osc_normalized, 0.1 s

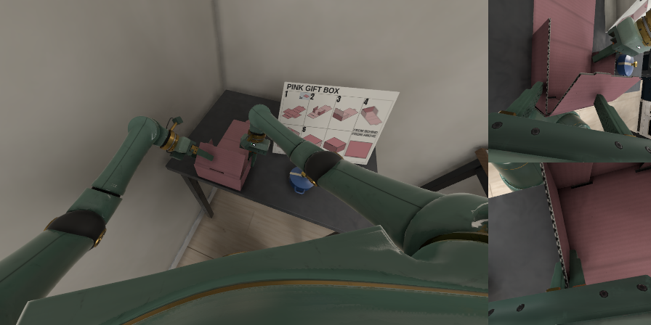R 491 -117 877, -29 19 -94, 52 85 1, 2. L 502 73 956, -3 -64 -76, -57 -61 54, 85. Base. Camera 106 -13 1461, 56 -11 -82, -19 -98 0

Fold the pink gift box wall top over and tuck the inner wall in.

[0.000, 0.000, 0.000, 0.000, 0.000, 0.000, 0.98, 0.013, -0.007, -0.007, 0.029, 0.000, -0.002, -0.51, 0.000, 0.000, 0.000]
